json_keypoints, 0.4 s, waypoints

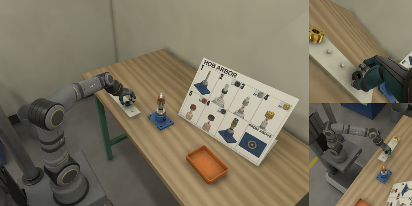R 451 188 30, 0 0 -100, 100 1 0, 24, tips 13 21 104, 20 58 105, 5 58 105. Base. Camera 60 -607 781, 44 62 -65, 82 -57 1
{"arm": {"points": [450.3, 188.7, 150.3, 428.7, 188.3, 30.3, 472.7, 188.6, 30.4], "thumb": [13.0, 21.2, 104.4], "index": [20.0, 57.9, 104.9], "middle": [5.4, 57.7, 105.2]}, "base": [0.0, 0.0, 0.000]}

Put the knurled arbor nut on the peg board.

{"arm": {"points": [450.2, 188.6, 150.3, 435.5, 188.3, 30.3, 465.9, 188.7, 30.4], "thumb": [13.1, 29.7, 102.5], "index": [19.2, 54.8, 104.8], "middle": [5.3, 53.6, 104.1]}, "base": [0.7, -0.3, -0.001]}
